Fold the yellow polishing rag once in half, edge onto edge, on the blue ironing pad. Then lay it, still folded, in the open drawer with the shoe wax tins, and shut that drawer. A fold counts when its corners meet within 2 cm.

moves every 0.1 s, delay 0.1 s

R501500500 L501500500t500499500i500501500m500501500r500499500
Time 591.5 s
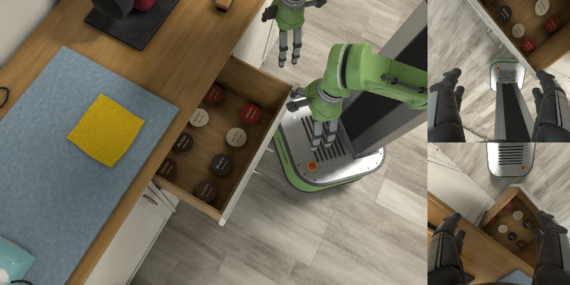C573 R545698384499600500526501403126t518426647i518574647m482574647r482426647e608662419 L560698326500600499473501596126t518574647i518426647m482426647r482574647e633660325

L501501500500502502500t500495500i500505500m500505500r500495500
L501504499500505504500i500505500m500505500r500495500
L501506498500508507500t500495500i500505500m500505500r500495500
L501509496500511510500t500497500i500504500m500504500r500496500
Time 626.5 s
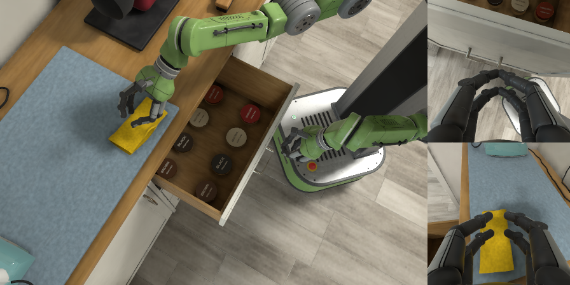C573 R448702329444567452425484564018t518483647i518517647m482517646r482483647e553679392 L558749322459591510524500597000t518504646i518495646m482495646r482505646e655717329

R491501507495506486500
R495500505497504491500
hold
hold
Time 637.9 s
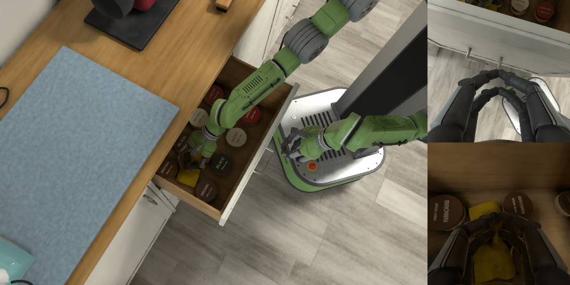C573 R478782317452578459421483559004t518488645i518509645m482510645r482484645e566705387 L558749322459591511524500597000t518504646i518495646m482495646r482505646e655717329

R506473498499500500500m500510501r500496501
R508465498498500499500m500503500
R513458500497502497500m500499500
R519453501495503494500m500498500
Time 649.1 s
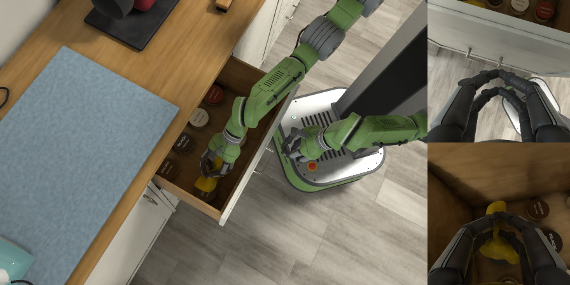C573 R498760305462581454423500564000t518498647i518507648m482504647r482485646e577703388 L558749322459591510524500597000t518504646i518495646m482495646r482505646e655717329

hold
hold
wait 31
R500502501
R500507501
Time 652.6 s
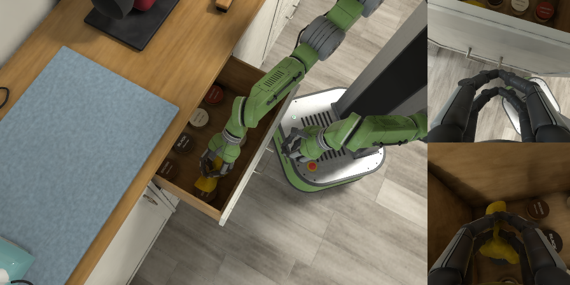C573 R498760305462581454423500563000t518498647i518507648m482504647r482485646e577703388 L558749322459591510524500597000t518504646i518495646m482495646r482505646e655717329

R499512502
R498515503
R496515504
R495514505
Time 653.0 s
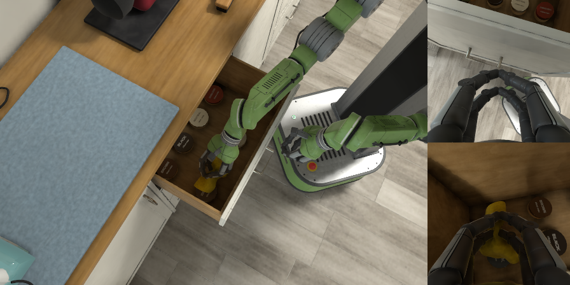C573 R497765306463581455423500564000t518498647i518507648m482504647r482485646e577705388 L558749322459591510524500597000t518504646i518495646m482495646r482505646e655717329

R493513506
R490510507
R488509509
R487509510
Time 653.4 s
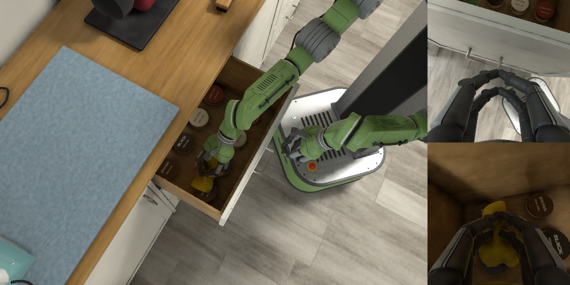C573 R494771308463581454423500563000t518498647i518507648m482504647r482485646e574705388 L558749322459591510524500597000t518504646i518495646m482495646r482505646e655717329

R488508509
R489507508
R492506507
R493503506
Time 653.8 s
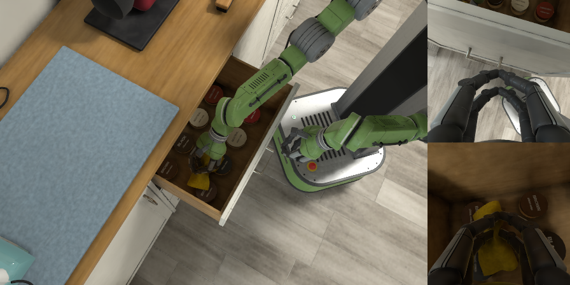C573 R488775312463581454423500563000t518498647i518507648m482504647r482485646e570705388 L558749322459591510524500597000t518504646i518495646m482495646r482505646e655717329

hold
hold
hold
hold
hold
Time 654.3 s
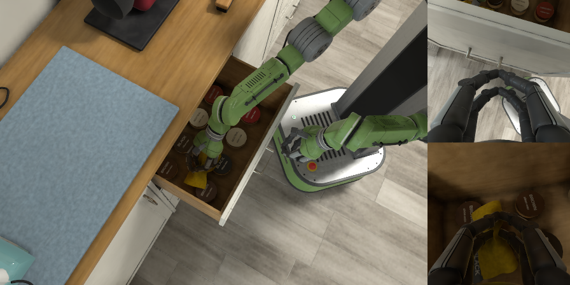C573 R486776313462581454423500563000t518498647i518507648m482504647r482485646e569705388 L558749322459591510524500597000t518504646i518495646m482495646r482505646e655717329

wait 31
R498499504500501500500
R495499507499502500500
R494500511499502501500
R493501514499503501500
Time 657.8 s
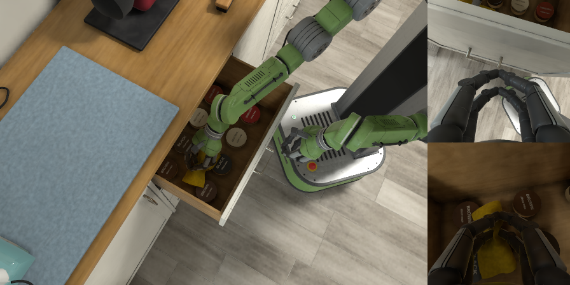C573 R485776315462580455424500565000t518498647i518507648m482504647r482485646e569705389 L558749322459591510524500597000t518504646i518495646m482495646r482505646e655717329

R493503516499503501500
R494504516500503501500
R496503513500503500500
R498502510
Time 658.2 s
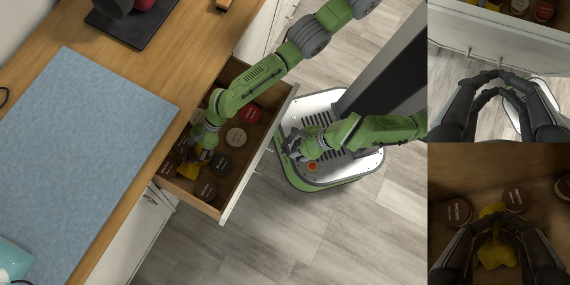C573 R482778322459580456427500568000t518498647i518507648m482505647r482486646e569707392 L558749322459591510524500597000t518504646i518495646m482495646r482505646e655717329

R499501506
hold
hold
hold
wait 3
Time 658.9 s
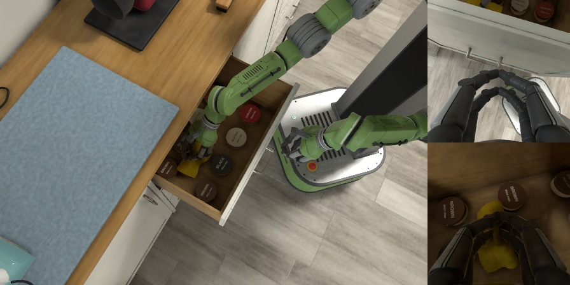C573 R481778324459580456427500569000t518498647i518507648m482505647r482486646e569707393 L558749322459591510524500597000t518504646i518495646m482495646r482505646e655717329

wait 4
R501504501
R502509501501498500500
R502510501501498499500
R502510502501498499500
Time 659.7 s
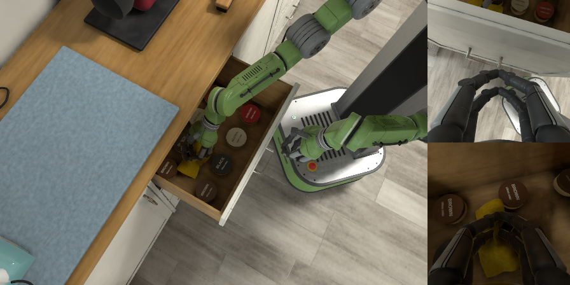C573 R481781324460580456426500567000t518498647i518507648m482505647r482486646e569708393 L558749322459591510524500597000t518504646i518495646m482495646r482505646e655717329

R501505501
hold
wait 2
Rm500462472
R501498500t500520487i500468479m500471481r500530484
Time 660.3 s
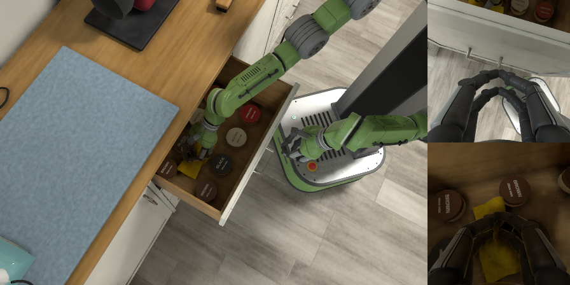C573 R482783324461581456425500567000t518498647i518507648m482505647r482486646e568708393 L558749322459591510524500597000t518504646i518495646m482495646r482505646e655717329

R501496500t500501496i500491493m500493494r500512495
R501493500t500485499i500510498m500512499r500497500
R502488500t500484500i500514499m500515500r500494501
R503482499m500514500r500493501
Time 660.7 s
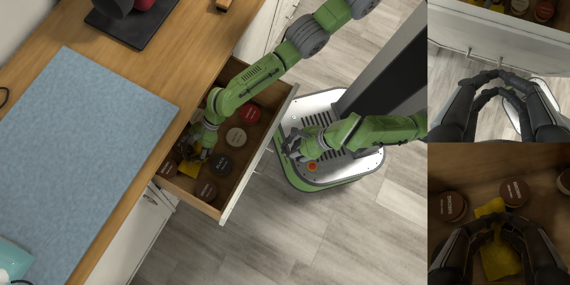C573 R482781324461581456425500567003t518489645i518509645m482511646r482485646e568708393 L558749322459591510524500597000t518504646i518495646m482495646r482505646e655717329

R506474499i500508501r500495501
R509468499m500502500r500498500
R514460498499499501500
R519452497498499502500m500498500r500501500
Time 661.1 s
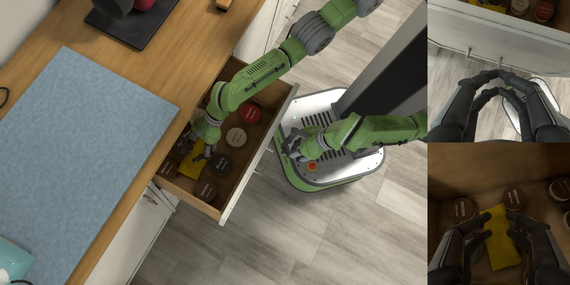C573 R485769323460580456425500567024t518480646i518520646m482522646r482479647e572706394 L558749322459591511524500597000t518504646i518495646m482495646r482505646e655717329

R523451498497499502500
R523452499497499501500
R518450502499499501500
R511447506500499500500
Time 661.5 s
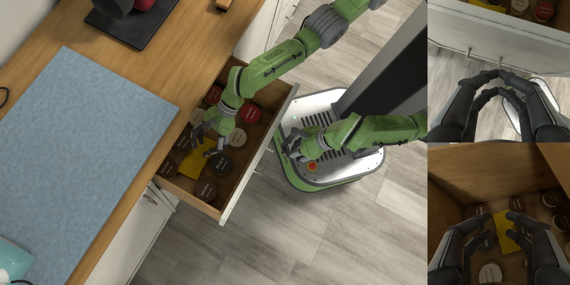C573 R494748322458577452425500566024t518480646i518520646m482520646r482480647e581705399 L559749322459591511524500597000t518504646i518495646m482495646r482505646e655717329

R507446509e500487502
R504446511
R504447514
R504448516
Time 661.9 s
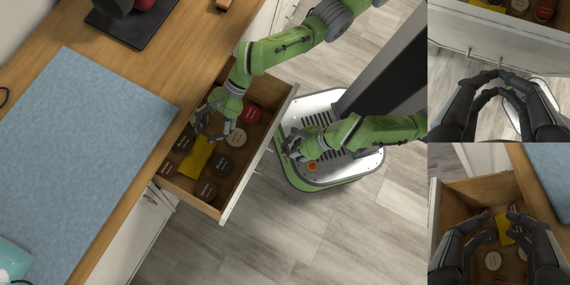C573 R497724326458577452424500565024t518480646i518520646m482520646r482480647e583699400 L558749322459591511524500597000t518504646i518495646m482495646r482505646e655717329

R499448516e490485499
R494450516e486485496
R495458513e485487496 Le500499500
R497468510e490489497
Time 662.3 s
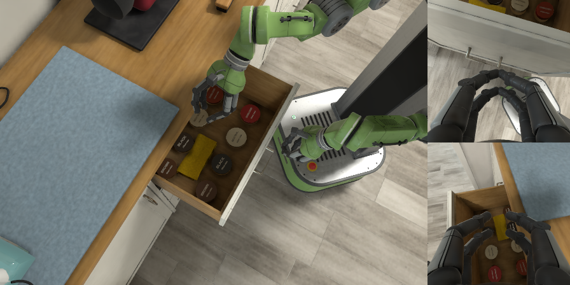C573 R496702333458577452424500565024t518480646i518520646m482520646r482480647e580692401 L558749322459591510524500597000t518504646i518495646m482495646r482505646e655718329

R500483506e495494498
Re498497499
hold
R500499500
hold
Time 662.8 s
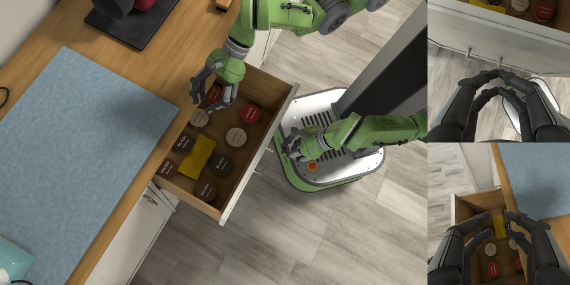C573 R496696335459578452424500565024t518480646i518520646m482520646r482480647e577689400 L558749322459591510524500597000t518504646i518495646m482495646r482505646e655717329

L500500501
L495500507
L489501512
L484501514500500501500
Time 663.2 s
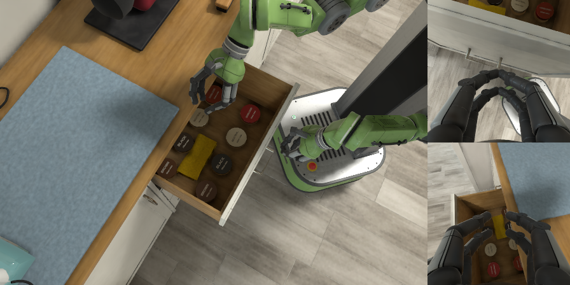C573 R495696335459578452424500565024t518480646i518520646m482520646r482480647e577689400 L557749323459591510524500597000t518504646i518495646m482495646r482505646e654717329

L480500514500500502500
L478500513501500504500
L478500513501499506500
L475499515502499507500
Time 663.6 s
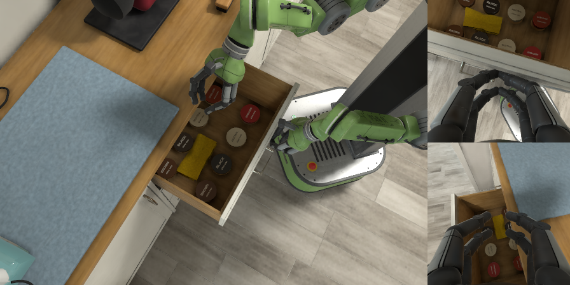C573 R495696335459578452424500565024t518480646i518520646m482520646r482480647e577689400 L549750329457590511524500597000t518504645i518495646m482495646r482505646e648719326

L472498517502499508500
L466498520502499510500
L462498523503499511500
L461499524503499511500
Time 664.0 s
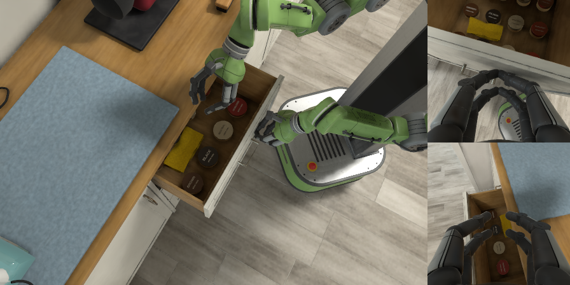C573 R495696335459578452424500565024t518480646i518520646m482520646r482480647e577689400 L536749336447584512522501597000t518504645i518495646m482495646r482505646e642722325

L461500524503499511500
L462500523503499511500
L464499522502499510500
L468500520502499509500
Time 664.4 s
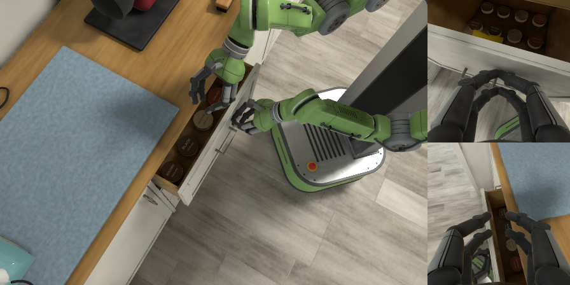C573 R495696335459578452424500565024t518480646i518520646m482520646r482480647e577689400 L518749346434574514521500598000t518504645i518495646m482495646r482505646e632725325

L471500518502499507500
L476500515
L479499513
L484499510500500501500
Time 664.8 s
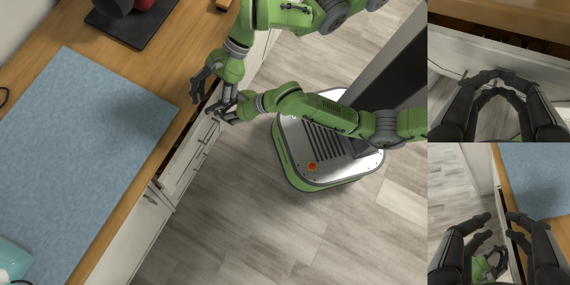C573 R495696335459578452424500565024t518480646i518520646m482520646r482480647e577689400 L504749354427567515519499598000t518504645i518495646m482495646r482505646e623725328

L488499508
hold
L499499502
hold
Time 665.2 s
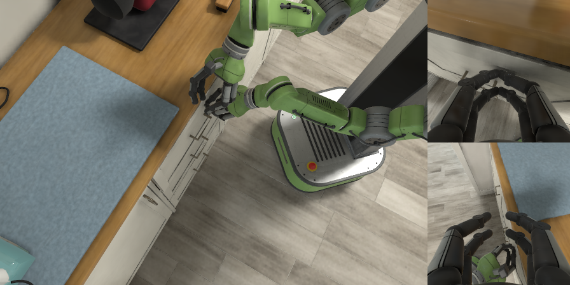C573 R495696335459578452424500565024t518480646i518520646m482520646r482480647e577689400 L499749358427567515519499598000t518504645i518495646m482495646r482505646e618725329

hold
hold
L498500502
L497500502
L497500502
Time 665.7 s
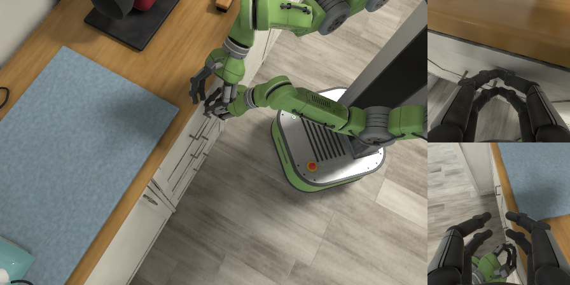C573 R495696335459578452424500565024t518480646i518520646m482520646r482480647e577689400 L498749358427567515519499598000t518504645i518495646m482495646r482505646e617725329

L498500502
L498500503
L498500503
L498499502
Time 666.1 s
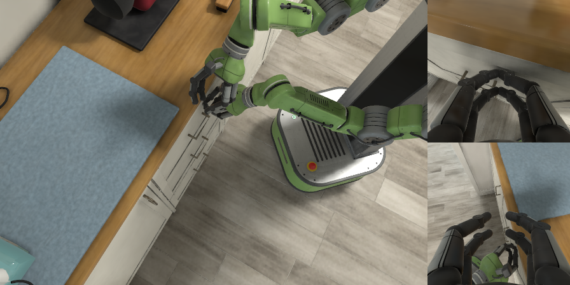C573 R495696335459578452424500565024t518480646i518520646m482520646r482480647e577689400 L497749359427567515519499598000t518504645i518495646m482495646r482505646e616724330

L498499501
L498499502
L498499502
L498500501
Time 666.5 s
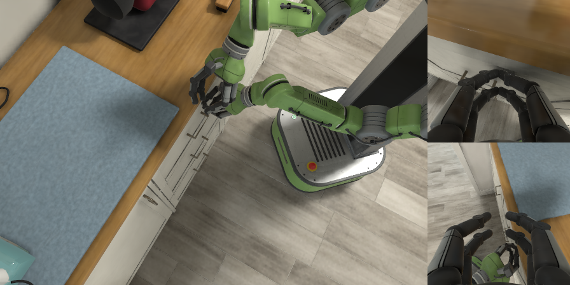C573 R495696335459578452424500565024t518480646i518520646m482520646r482480647e577689400 L496749359427567515519499598000t518504645i518495646m482495646r482505646e615724330

L498500501
L498499501
L498499501
L497500501
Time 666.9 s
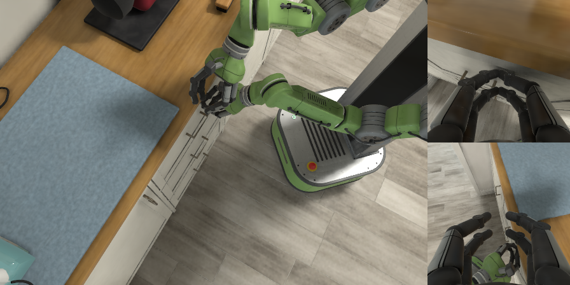C573 R495696335459578452424500565024t518480646i518520646m482520646r482480647e577689400 L496749360427567515519499598000t518504645i518495646m482495646r482505646e615724330

L497500501
L496500501
L495500501
L500500500
L500500499
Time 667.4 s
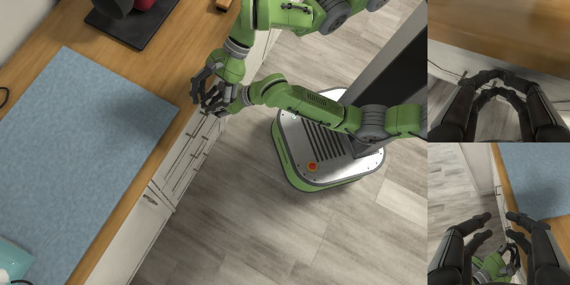C573 R496696335459578452424500565024t518480646i518520646m482520646r482480647e577689400 L496749360427567515519499598000t517503645i518494646m482495646r482505646e614724331

hold
hold
hold
L499499500
L500499499t501476485i500537474m500535475r500465475
